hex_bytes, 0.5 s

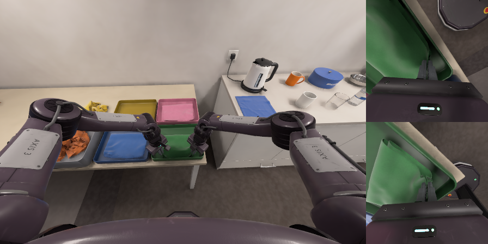R 63 723 368, -18 98 -1, 70 12 -70, 4. L -132 723 362, 9 100 1, -64 7 -76, 3. Base. Head 0 50. Camera 751, 0 77 64, 100 0 0

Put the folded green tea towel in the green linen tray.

80480B7FC80C7FE7FAD37800800800808800804D51800800800800800
